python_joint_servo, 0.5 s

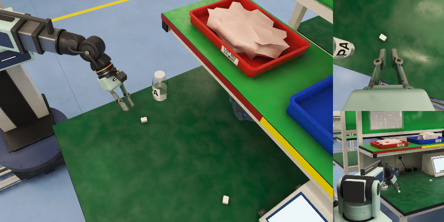R joints -49 83 38 38 -21 -54 -142, 527 442 63, 55 18 -82, 32 -95 0, 13. Torso joints 570. Base. Camera 1092 261 788, -51 32 -80, 52 86 1
arm.servo_j([-0.849, 1.455, 0.038, 0.038, -0.369, -0.938, -2.473])
arm.gripper.move(0.013)
torso.move(0.570)
base.move(0.000, 0.000, 0.000)

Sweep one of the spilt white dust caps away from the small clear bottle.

arm.servo_j([-0.812, 1.446, 0.075, 0.075, -0.350, -0.916, -2.512])
